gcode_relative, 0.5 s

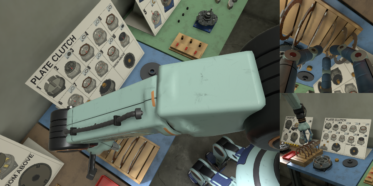R 390 369 141, 4 -12 -99, 95 32 0, 17, tips 0 -17 147, 14 8 147, -14 9 146. Base. Camera 219 334 747, 34 -22 -91, -64 -77 -6

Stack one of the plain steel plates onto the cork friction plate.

G91 G1 X1.2 Y-3.0 Z-22.3 A0.0 B0.0 C0.0 S16.8
